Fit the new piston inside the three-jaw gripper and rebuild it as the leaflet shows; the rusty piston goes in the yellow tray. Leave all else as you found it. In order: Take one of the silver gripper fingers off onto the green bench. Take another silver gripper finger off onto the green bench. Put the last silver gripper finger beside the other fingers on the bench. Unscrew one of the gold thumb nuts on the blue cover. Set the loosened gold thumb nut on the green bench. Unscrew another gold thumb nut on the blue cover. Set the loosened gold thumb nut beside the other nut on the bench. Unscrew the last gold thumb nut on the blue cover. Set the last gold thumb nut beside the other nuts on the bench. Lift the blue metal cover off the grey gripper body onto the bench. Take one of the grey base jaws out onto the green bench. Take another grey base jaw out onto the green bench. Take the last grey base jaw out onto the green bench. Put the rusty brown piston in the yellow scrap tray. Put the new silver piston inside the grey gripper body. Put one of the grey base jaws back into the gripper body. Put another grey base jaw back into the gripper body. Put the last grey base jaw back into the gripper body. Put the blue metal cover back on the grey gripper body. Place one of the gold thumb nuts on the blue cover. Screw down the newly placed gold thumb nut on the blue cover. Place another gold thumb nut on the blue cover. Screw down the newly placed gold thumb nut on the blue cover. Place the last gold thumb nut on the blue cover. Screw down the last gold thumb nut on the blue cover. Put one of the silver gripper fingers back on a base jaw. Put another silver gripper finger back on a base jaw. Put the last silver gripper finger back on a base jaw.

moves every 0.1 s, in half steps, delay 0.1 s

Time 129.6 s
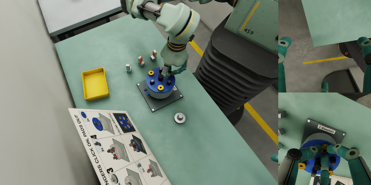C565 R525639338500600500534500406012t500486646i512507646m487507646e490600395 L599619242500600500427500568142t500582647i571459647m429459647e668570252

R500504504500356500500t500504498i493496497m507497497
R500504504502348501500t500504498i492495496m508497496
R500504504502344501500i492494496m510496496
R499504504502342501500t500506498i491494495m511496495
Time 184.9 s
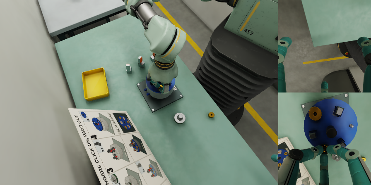C565 R514639321500600500599500483010t500488645i511507646m488505646e493585389 L599619242500600500427500568142t500582647i571459647m429459647e667570252

R499506504500342500500
R499506504500342500500
R499506504500342500500
R499506502500342500500
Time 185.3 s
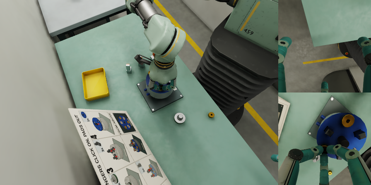C565 R514639321500600500572500570010t500488645i511507646m488505646e494580389 L599619242500600500427500568142t500582647i571459647m429459647e667570252

R499506502500342500500
R501506503500342500500
R501506503499342502500
R501506503499342502500
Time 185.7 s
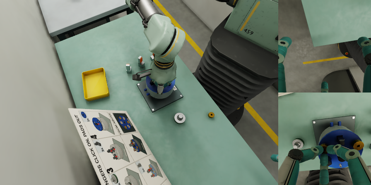C565 R514639321500600500507500600010t500488645i511507646m488505646e495577389 L599619242500600500427500568142t500582647i571459647m429459647e667570252

R501506503500342500500
R501506503500342500500
R501506503500342500500
R501506503500342500500
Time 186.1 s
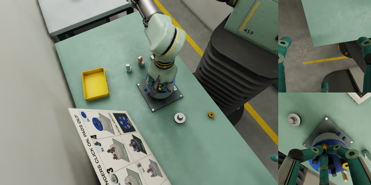C565 R514639321500600500431500572010t500488645i511507646m488506646e496574389 L599619242500600500427500568142t500582647i571459647m429459647e667570252

R501506503500342500500
R501506503502342501500
R500506504502342501500
R500506504502344501500
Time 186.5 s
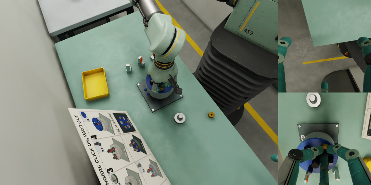C565 R514639321500600499400500497010t500488645i511507646m488506646e496572390 L599619242500600500427500568142t500582647i571459647m429459647e667570252

R500506504500344500500
R500506504501350498500
R500506504501388498500
hold
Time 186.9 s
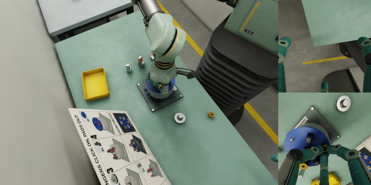C565 R514638321500600499434499425010t500488645i511507646m488506646e497570390 L599619241500600500427500568142t500582647i571459647m429459647e667570252

R500506504500470500500
hold
hold
hold
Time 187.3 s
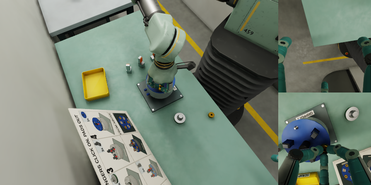C565 R514638321500600499457499410010t500488645i511507646m488506646e497570390 L599619241500600500427500568142t500582647i571459647m429459647e667570252

R500500504502512501500
R500496504502532501500t500504498i493495496m508496496
R500494504501570498500t500497500i500500499m501501499
R500494504500604500500t500492501i505503500m495504500
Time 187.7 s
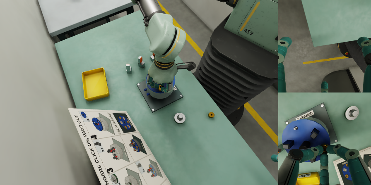C565 R514638321500600500450500414010t500488645i512506646m489506646e497569389 L599619241500600500427500568142t500582647i571459647m429459647e667570252

R502496505500630500500t500491502i506504501m493504501
R502496505500642500500t500494501i506504501
R501498503500646500500i503502501m497501501
R499498502498646499500
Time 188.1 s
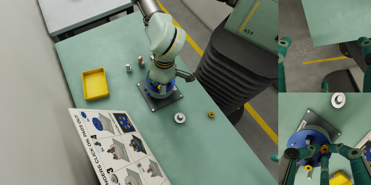C565 R514638322500600500411500455023t500480647i516509646m483510646e497570390 L599619242500600500427500568142t500582647i571459647m429459647e668570252

R499498502500648500500
R501498503500648500500
R501498503500648500500
R501498503500648500500
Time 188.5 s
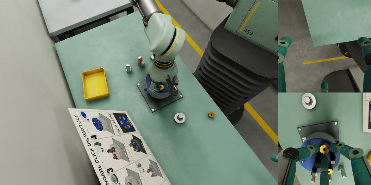C565 R514638321500600500405500532025t500480646i518510647m482510647e496573390 L599619241500600500427500568142t500582647i571459647m429459647e668570252

R501498503500648500500
R501498503500648500500
R501498503500648500500
R501498503499648502500
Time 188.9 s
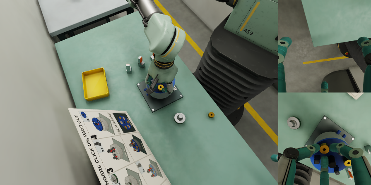C565 R514638322500600500456500590025t500480646i518510647m482510647e495575390 L599619242500600500427500568142t500582647i571459647m429459647e668570252

R501498503499648502500
R501498503500648500500
R501498503500648500500
R501496503500648500500
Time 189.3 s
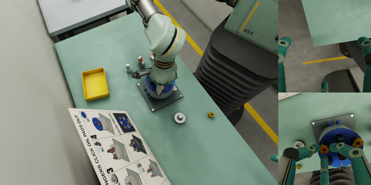C565 R514638322500600500534500594025t500480646i518510647m482510647e495578389 L599619242500600500427500568142t500582647i571459647m429459647e668570252

R501498503500646500500
R501498503500646500500
R501498503500648500500
R501498503500648500500
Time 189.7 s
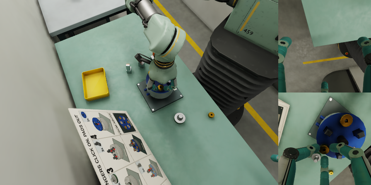C565 R514638322500600500591500542025t500480646i518510647m482510647e494581389 L599619241500600500427500568142t500582647i571459647m429459647e668570252

R501498503500648500500
R499498502500648500500
R501498503500648500500
R501498503500648500500t500504500i496498500m504498500
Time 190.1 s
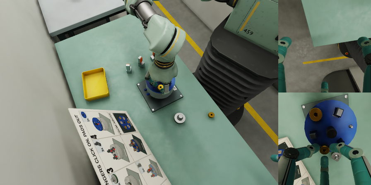C565 R514638322500600500593500464025t500480646i518510647m482510647e493585389 L599619242500600500427500568142t500582647i571459647m429459647e668570252

R501498503500648500500i495497500m505497500
R502498501500642500500t500505500m505497500
R502502501500618500500t500505500i495497499m504498499
R501508503500580500500t500502499i496498498m504498498
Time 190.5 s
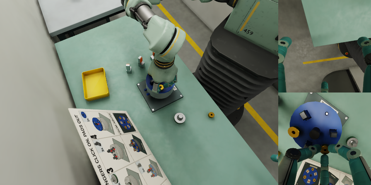C565 R514638322500600500540500408016t500484646i514508647m486508647e493589388 L599619242500600500427500568142t500582647i571459647m429459647e668570252

R501508503500506500500t500505498i492495496m508496496
R501506503500438500500t500508496i488494494m512493494
R500506504500386500500t500508496i487494493m513492493
R500506504500362500500
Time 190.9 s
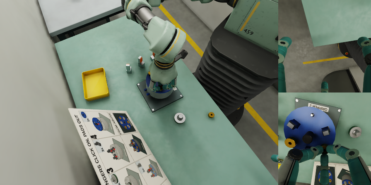C565 R514638321500600500528500404010t500488645i511506646m488506646e492590388 L599619241500600500427500568142t500582647i571459647m429459647e668570252

R498506506500352500500
R499506504502350501500
R499506504502348501500
R499506504502348501500
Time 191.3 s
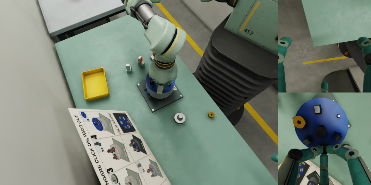C565 R514638321500600499581500442010t500488645i511506646m488505646e493586388 L599619242500600500427500568142t500582647i571459647m429459647e667570252

R499506504500348500500
R499506504500348500500
R499506504500348500500
R499506504500348500500
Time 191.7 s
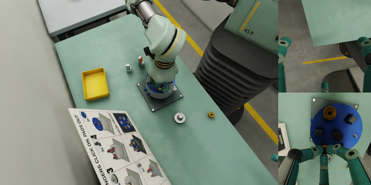C565 R514638321500600500598500518010t500488645i511506646m488505646e494582389 L599619242500600500427500568142t500582647i571459647m429459647e667570252

R499506502500348500500
R499506502500348500500
R499506502499348502500
R499506502499348502500
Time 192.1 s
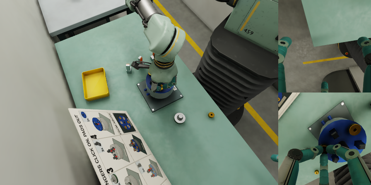C565 R514638322500600500556500583010t500488645i511506646m488505646e494579389 L599619242500600500427500568142t500582647i571459647m429459647e667570252

R501506503499348502500
R501506503500346500500
R501506503502346501500
R501506503502348501500
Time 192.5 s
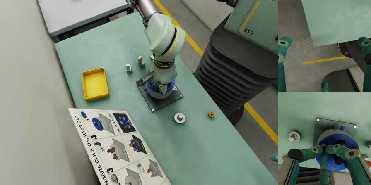C565 R514638321500600499479500598010t500488645i511506646m488505646e495576390 L599619242500600500427500568142t500582647i571459647m429459647e667570252

R501506503500348500500
R501506503500348500500
R500506504500348500500
R500506504500356500500
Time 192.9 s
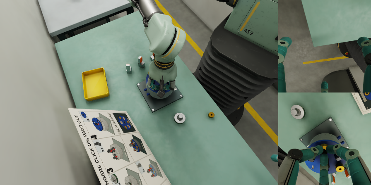C565 R514638321500600500415500552010t500488645i511506646m488505646e496573389 L599619242500600500427500568142t500582647i571459647m429459647e667570252

R502506505500392500500
hold
hold
hold
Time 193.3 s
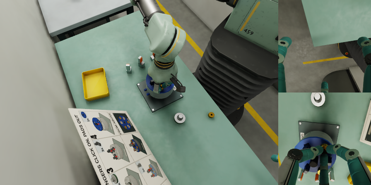C565 R514638321500600499400500493010t500488645i511506646m488505646e497572390 L599619241500600500427500568142t500582647i571459647m429459647e667570252

hold
hold
R500500504t500507497i488494494
R500496504501504498500t500504498i492496496m509497496
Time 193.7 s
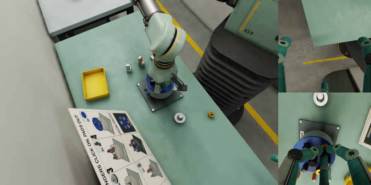C565 R514638321500600499401499489010t500488645i511506646m488505646e497571390 L599619241500600500427500568142t500582647i571459647m429459647e668570252

R500496504501542498500t500497500i500501499m501501499
R500496504501586498500t500492501i505504500m495504500
R501496503500622500500t500491502i506505501m494505501
R501496503500638500500t500494501i506504501m494504501
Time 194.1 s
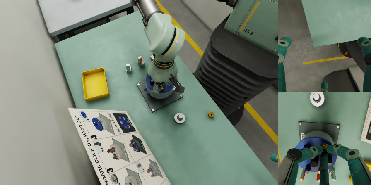C565 R514638321500600500400500506012t500485645i512507646m488506645e496572390 L599619241500600500427500568142t500582647i571459647m429459647e668570252

R501498503500644500500i503502501
R501498503500648500500
R501498503500648500500
R501498503500648500500
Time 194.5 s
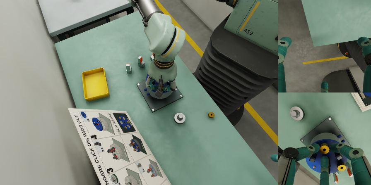C565 R514638322500600500431500573025t500479646i518510647m482510646e496574390 L599619242500600500427500568142t500582647i571459647m429459647e668570252

R501498503500648500500
R501498503500648500500
R501498503500648500500
R501498503500642500500t500499500i501500500m499501500
